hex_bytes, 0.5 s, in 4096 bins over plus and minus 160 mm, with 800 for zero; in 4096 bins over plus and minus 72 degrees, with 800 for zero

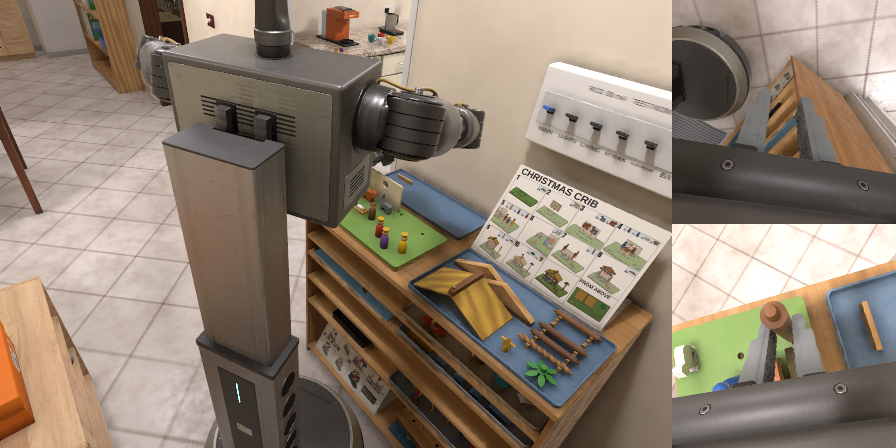R 153 720 1346, -36 77 53, 83 0 55, 16. L -284 728 1281, 0 100 0, 47 -1 88, 25. Base. Camera 862, 2 59 80, 100 -4 0

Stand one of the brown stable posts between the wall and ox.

74D7EF8CC800800800FFF800800800800800800C67800800800
